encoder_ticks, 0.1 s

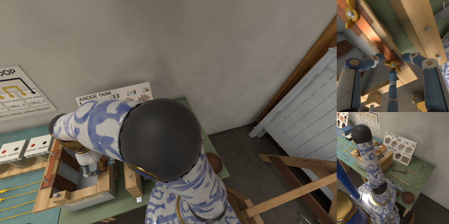R joints -77 15 -26 111 8 56 -158, 297 323 226, 0 0 -100, -90 -43 0, 43, tips 0 -30 146, 26 15 146, -26 15 146. Torso joints 531. Base. Camera 16 128 773, 64 -19 -74, -29 -96 0
1177,2215,1750,3310,2135,2687,245,43,0,-30,146,26,15,146,-26,15,146,531,0,0,2048

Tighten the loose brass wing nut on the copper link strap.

1126,2220,1689,3310,2155,2692,489,32,0,-22,146,19,11,146,-19,11,147,530,0,0,2048
